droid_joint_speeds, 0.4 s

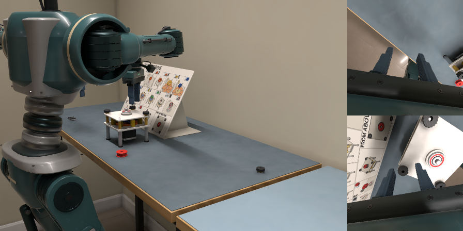R joints 91 -11 -97 69 -87 84 142, 423 139 151, 0 0 -100, -88 -47 0, 42. L joints 66 95 -70 132 88 -85 -123, 296 375 162, 0 0 -100, 34 -94 0, 50. Torso joints 471. Base. Camera -480 -1050 455, 67 71 -24, 73 -69 0

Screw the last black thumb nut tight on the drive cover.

[0.03, 0.46, -0.01, 0.58, -0.04, -0.03, -0.61, 0.62, 0.00, 0.00, 0.00, 0.00, 0.00, 0.00, 0.00, 0.54, 0.000, 0.000, 0.000, 0.000]
